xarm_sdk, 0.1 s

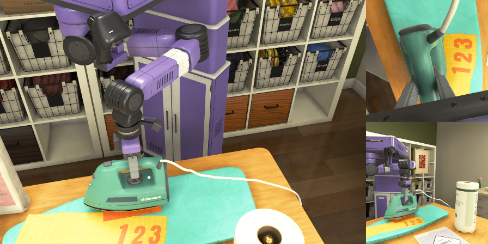R 544 373 178, 0 0 -100, 72 69 0, 33. Camera 1083 887 958, -65 -41 -63, -53 85 0
arm.set_servo_cartesian([543.8, 372.7, 178.3, 179.9, 0.0, 133.7])
arm.set_gripper_position(252)

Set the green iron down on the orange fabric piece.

arm.set_servo_cartesian([542.5, 372.7, 178.9, 179.8, 0.2, 133.6])
arm.set_gripper_position(0)
